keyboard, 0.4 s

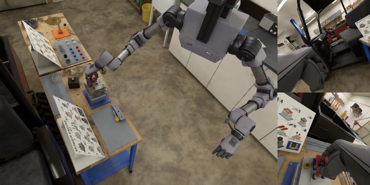R -240 1040 910, 0 100 1, -100 0 -6, 10, tips 15 29 124, 22 65 125, 5 43 74, -11 40 66, -27 38 59. L 502 977 381, -30 94 -18, 62 34 71, 0, tips 21 -44 80, 20 -47 125, 5 -44 74, -11 -40 66, -27 -37 60. Base. Camera 1256, 7 78 62, 100 -9 0

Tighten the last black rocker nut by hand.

R> a1 s1 q34
